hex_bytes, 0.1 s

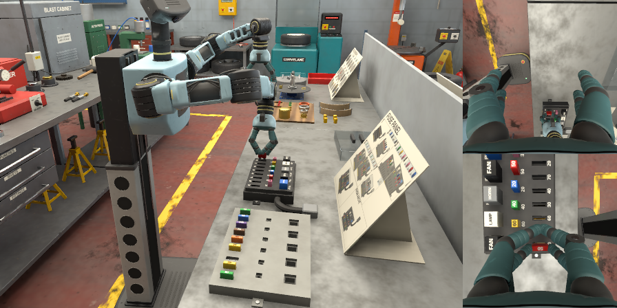R 106 526 1215, -9 90 -42, -98 -1 19, 0, tips 19 -4 129, 19 6 131, -19 19 130, -19 -19 130. L 116 345 1553, 0 100 0, 98 0 -19, 112, tips 19 66 131, 19 -66 131, -19 -66 131, -19 66 131. Base. Camera 1473, 0 40 92, 100 1 0

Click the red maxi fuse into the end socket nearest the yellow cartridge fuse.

7FB800805800800800FFF800800800800800800800800800800800800800800800800800800000800800800800800800800800800800800800800800800
